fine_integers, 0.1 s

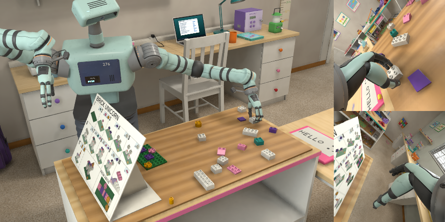R 515 -152 332, 3 0 -100, 100 0 3, 81, tips 13 -10 103, 18 89 104, 3 89 105. L 273 712 30, 3 0 -100, -97 -24 -3, 41, tips 13 -13 105, 20 -66 105, 5 -66 105. Base. Camera 1622 111 797, -89 12 -45, 15 99 -4
51542,-15158,33231,22108,22035,296,8060,1264,-1027,10333,1783,8898,10428,339,8949,10527,27334,71194,3038,-24564,19258,-428,4102,1279,-1263,10459,1983,-6631,10516,537,-6619,10509,0,0,0

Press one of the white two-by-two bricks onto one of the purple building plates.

51544,-15160,33228,22113,22036,300,8060,1259,-1023,10334,1785,8896,10429,338,8947,10527,27347,71215,2534,-24569,19251,-413,4096,1300,-1260,10486,1979,-6612,10549,534,-6603,10559,5,2,-1
